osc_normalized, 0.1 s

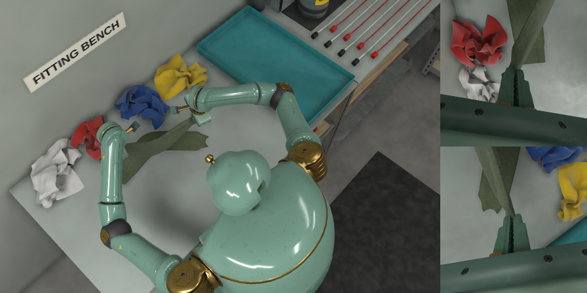R 559 -179 945, 33 -11 -94, 90 -28 34, 3. L 654 108 944, 32 -10 -94, -90 27 -34, 3. Base. Camera -127 427 2330, 34 -36 -87, -73 -69 1

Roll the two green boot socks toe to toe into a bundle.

[0.076, -0.023, -0.006, -0.006, -0.027, 0.003, 1.00, 0.079, -0.020, -0.004, -0.009, -0.029, -0.005, 0.97, 0.000, 0.000, 0.000]
